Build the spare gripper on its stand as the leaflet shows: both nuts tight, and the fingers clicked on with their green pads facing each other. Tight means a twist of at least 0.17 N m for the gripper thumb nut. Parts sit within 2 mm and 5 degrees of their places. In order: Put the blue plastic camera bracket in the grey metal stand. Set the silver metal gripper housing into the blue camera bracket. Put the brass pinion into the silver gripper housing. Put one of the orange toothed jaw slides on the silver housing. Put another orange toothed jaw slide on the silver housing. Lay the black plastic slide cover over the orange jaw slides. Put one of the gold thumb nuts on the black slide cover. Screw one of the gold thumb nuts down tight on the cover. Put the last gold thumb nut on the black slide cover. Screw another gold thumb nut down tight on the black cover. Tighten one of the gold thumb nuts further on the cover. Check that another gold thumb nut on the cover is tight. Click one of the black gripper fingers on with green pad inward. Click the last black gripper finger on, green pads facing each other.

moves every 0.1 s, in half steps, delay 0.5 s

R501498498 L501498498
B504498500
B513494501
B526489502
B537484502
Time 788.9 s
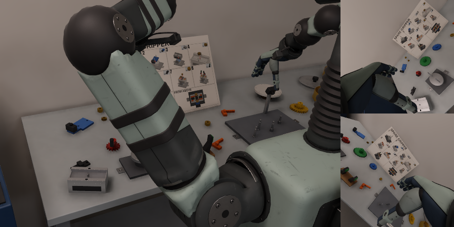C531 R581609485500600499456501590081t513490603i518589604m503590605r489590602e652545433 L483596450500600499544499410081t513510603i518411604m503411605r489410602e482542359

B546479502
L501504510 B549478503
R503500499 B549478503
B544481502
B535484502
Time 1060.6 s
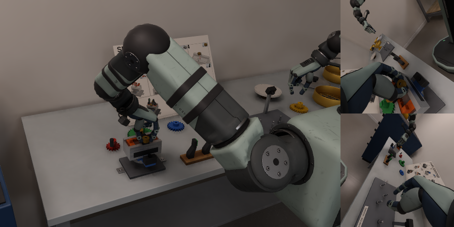C531 R619630513500600500400500496010t512523604i512556605m505537562r492534555e695572471 L494650462500600500410500457016t513477604i520449605m505448604r491467555e496559403

L504498498500536500500t499476490i497514495m500509496r500500498
L502498497500536500500t498474489i497515494r500499498
L502498497500536500500t496474489r500499498
L502498497502536501500t495475489i498516494r500499498
L503498495502534501500
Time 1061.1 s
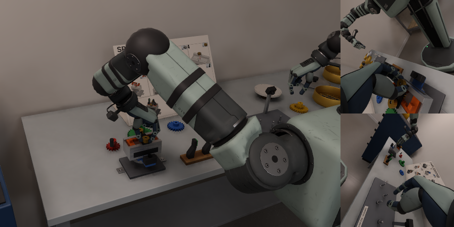C531 R619630513500600500400500496010t512523604i512556605m505537562r492534555e695572471 L494650462500600500400500493013t516475604i520448605m504450604r491466551e497564410

L503498495499522502500t492475489r500499499
hold
L502498497500502500500t490476489r500499499
hold
L502498497t496482493i499512495m501505497
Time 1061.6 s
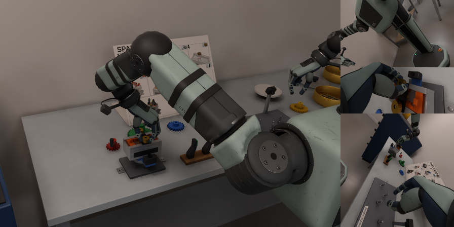C531 R619630513500600500400500496010t512523604i512556605m505537562r492534555e695572471 L494650462500600501403500525012t520474604i519448606m504451604r491465548e499567417

L502498497500496500500t497494498i500504499m500503499
L503498499500492500500t501500500i500498501m500501500r500500501
L501498498500488500500t501500500
L501498498500486500500t500501500i499498500m500500499
L501498498500484500500i500498499m500500499
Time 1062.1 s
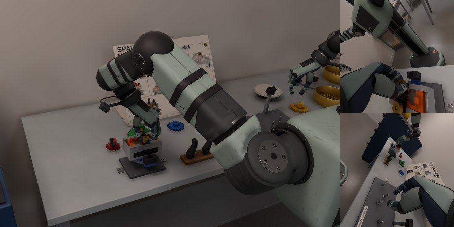C531 R619630513500600500400500496010t512523604i512556605m505537562r492534555e695572471 L494650461500600500404500528011t519474604i519450605m504450604r491464547e499567417

L501498498500478500500t500502499i500496499m499498499
L499498497500448500500t497505500i500493500m500493501r500501502
L499500497501414498500t494506500m501492501r500501504
L499498497501398498500t494504500r500501505
L499498497500402500500t496501501r500501505
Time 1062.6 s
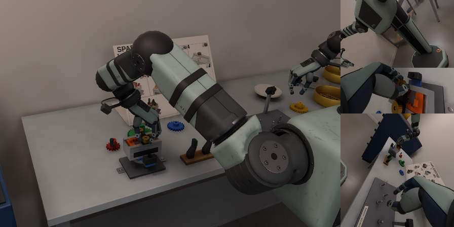C531 R620630513500600500400500496010t512523604i512556605m505537562r492534555e695572471 L494650462500600500402500517016t520477604i519447606m504449604r491464548e498566415

L499498497500438500500i501500500m501499501r500501504e497480458
hold
L500500500t499499500m501500500
hold
hold
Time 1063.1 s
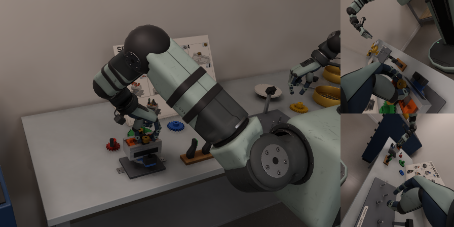C531 R619630513500600500400500496010t512523604i512556605m505537562r492534555e695572471 L494650462500600500414500449029t514482604i519440606m504441605r491466553e496558402

hold
L502486497
L500474500500498500500
L496472507500488500500
L491476515500476500500
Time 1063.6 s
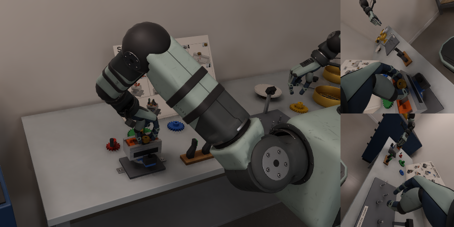C531 R619630513500600500400500496010t512523604i512556605m505537562r492534555e695572471 L494650462500600500420500441028t513481605i520440606m505441605r491466555e496557399

L489486522500468500500
L486494527500464500500
L486498527500462500500
L484500526500462500500
L487504522502466501500
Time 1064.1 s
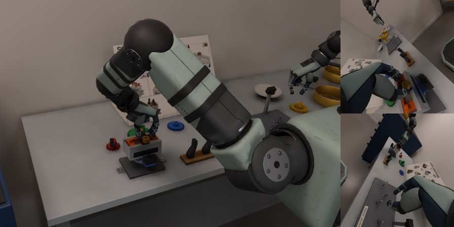C531 R620630513500600500400500496010t512523604i512556605m505537562r492534555e695572471 L493646463500600500423500436028t513481605i520440606m506441605r491466555e497556398

L491508518502474501500
L495514509500484500500
L498518503
L498516499
L499512497
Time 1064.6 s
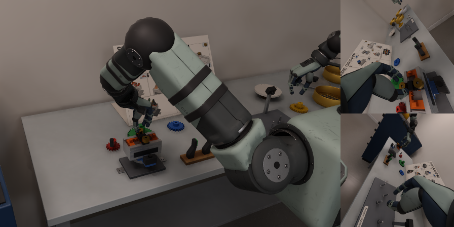C531 R619630513500600500400500496010t512523604i512556605m505537562r492534555e695572471 L489645470500600500448500414028t513481605i520440606m506441605r491466555e498555397

L499508497
L502506497
hold
L501502498
L501500498
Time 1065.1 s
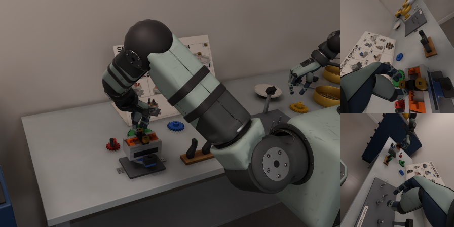C531 R619630513500600500400500496010t512523604i512556605m505537562r492534555e695572471 L488649472500600500457500410028t513481605i520440606m506441605r491466555e497557399

hold
Lt500497500i500503500m500501501
Lt500494500i500506500m500505500
Li500506500
Lt501494500i500506500m500506500
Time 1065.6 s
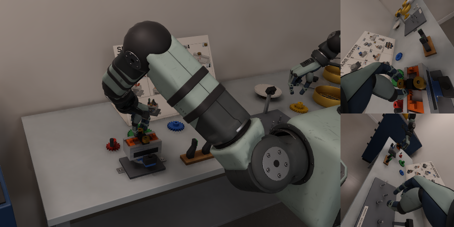C531 R619630513500600500400500496010t512523604i512556605m505537562r492534555e695572471 L488650472500600500457500410028t512481605i520440606m506441605r491466555e496557400

Lt501500500i500506500m500505500
Li500506500m500505500
L501500498500502500500t501496499i499502499m500501499
L499500497500514500500t501486497i499505498m500503498r500500499
L499498497500528500500t502478493i498508497m499507497r500500497
L499498497502534501500t503474491i498511496m499510496
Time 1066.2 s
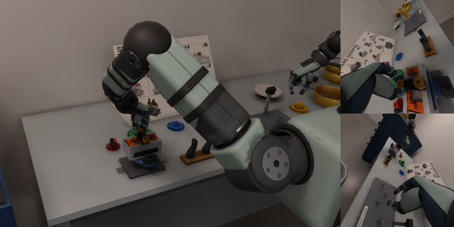C531 R619630513500600500400500496010t512523604i512556605m505537562r492534555e695572471 L488650472500600500457500410018t512477605i520447606m506446605r491466555e497557400

L501498498502536501500t502476491i498512496
L501498498500536500500i498513495r500500498
L501498498500536500500r500500498
L501498498500536500500t500477491r500500498
L501498498500536500500
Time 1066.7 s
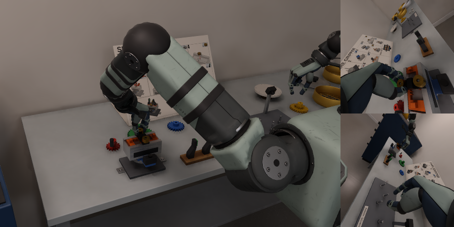C531 R619630513500600500400500496010t512523604i512556605m505537562r492534555e695572471 L488650472500600500445500416014t513475605i520448606m505448605r491466553e496559402

L501498498502534501500r500499498
L501498498502536501500
L501498498500536500500
L501498498500536500500t499477491r500499498
L502498497500536500500
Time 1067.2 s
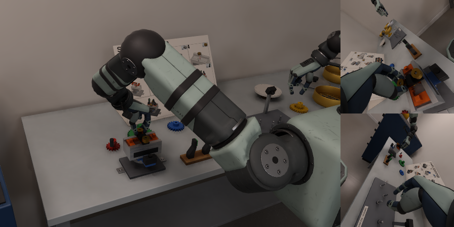C531 R619630513500600500400500496010t512523604i512556605m505537562r492534555e695572471 L488650472500600500421500439013t514475605i521449606m505449605r491466550e494564406

L502498497500534500500
L501498498500522500500
Lt496477491r500499500
hold
hold
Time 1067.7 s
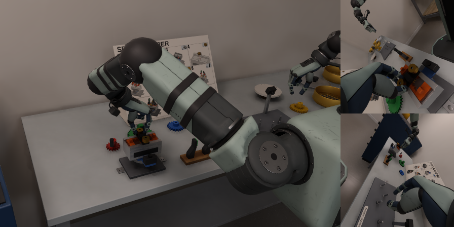C531 R619630513500600500400500496010t512523604i512556605m505537562r492534555e695572471 L489650472500600500406500467013t515474605i521448606m505449605r491465548e494570412

L502498497500496500500t497488496i498507498m500504498
L502498497500492500500t501500500i501500500m500501500r500501500
L502498497502490501500i500499500m500499500
L500498496502488501500t500501500i500499500
L500498496500484500500i500499500m500499500
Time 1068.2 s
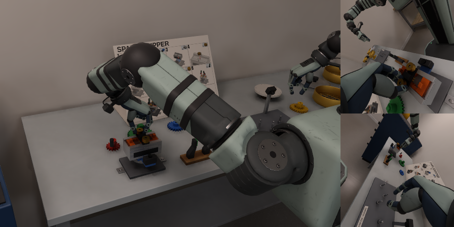C531 R619630513500600500400500496010t512523604i512556605m505537562r492534555e695572471 L489650472500600500402500480013t516474605i521449606m504450605r491464547e493572413

L502498497498476499500t500501500i500499500m500499500
L501498498500446500500t500504500i500495500m500495500
L501500498500414500500t498506499i499493499m500492499r500501504e504454451
L501498498501400498500t497505499m501494500r500502505
L501498498501404498500t497501499r500501506
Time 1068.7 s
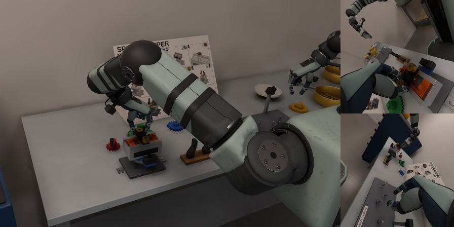C531 R620630513500600500400500496010t512523604i512556605m505537562r492534555e695572471 L489650472500600501404500471017t516477605i521447606m504448605r491464547e494569412

L499498497500440500500t498499500i499500500r500500505
L498500499500478500500r500500503
Lr500500502
hold
hold
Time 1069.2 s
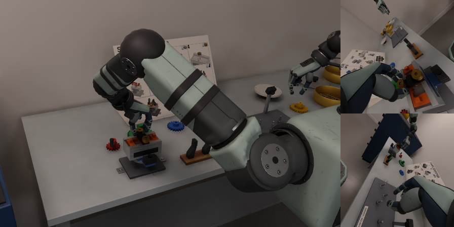C531 R620630513500600500400500496010t512523604i512556605m505537562r492534555e695572471 L489650472500600500442501419029t514482604i521440605m505441605r491466551e495559400

hold
Lt500497500i500503500m500503500
L501498498t500495500i500504500m500505500
Li500504500m500505500
Lt500496500i500504500m500505500
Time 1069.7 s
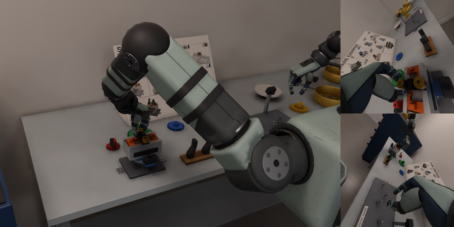C531 R619630513500600500400500496010t512523604i512556605m505537562r492534555e695572471 L488651472500600500457500410028t512481604i520441605m505440605r491466555e496558399

Lt500501500i500504500m500505500
L501498498499502502500i500505500m500505500
L501498498499514502500i500505500m500501500
L500500496500528500500t501495499i500502499m500502499
L500500496500534500500t502485496i499505498m500506497r500500498
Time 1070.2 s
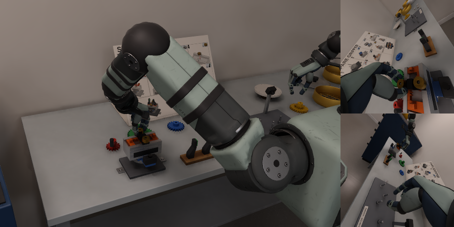C531 R619630513500600500400500496010t512523604i512556605m505537562r492534555e695572471 L488650472500600500457500410020t512478605i520445605m505445605r491466555e496557399

L499498497500536500500t503476492i498509496m499511495
L499498497502536501500t502476491i498512495m499512494r500500497
L501498498502536501500i498513495m499512494
L502498497500536500500t500477491r500500498
L502498497500536500500t498477491r500500498
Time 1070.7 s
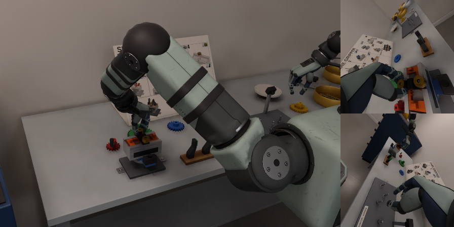C531 R620630513500600500400500496010t512523604i512556605m505537562r492534555e695572471 L488650472500600500445500416017t513478604i520448605m505448605r491466555e495559401

L502498497500536500500m501510495r500500498
L501498498500536500500
L502498497500536500500t496478491r500499498
L502498497500536500500
L502498497500536500500t494478491r500499498
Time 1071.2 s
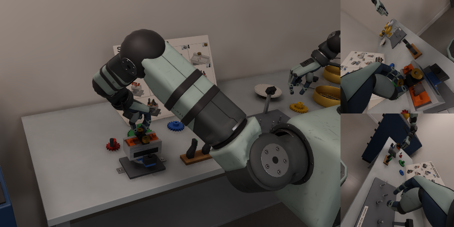C531 R619630513500600500400500496010t512523604i512556605m505537562r492534555e695572471 L488650472500600500423500436013t516475604i520448605m504451604r491466552e494563405

L502498497502534501500
L502498497502522501500t492478491r500499498
hold
hold
L502496492500496500500t497483494i498510496m500506497
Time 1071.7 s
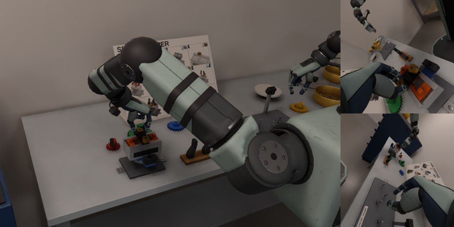C531 R619630513500600500400500496010t512523604i512556605m505537562r492534555e695572471 L489650473500600500406500467012t518474604i520448605m504451604r491465549e494570412

L502496492500492500500t499494498i499504499m500502499
L501498494498488499500t501500500i500499500m500499500
L501498494498486499500t501500500
L501498494500484500500t501500500i500499500m500499500
L501498494500476500500t501500500i500499500
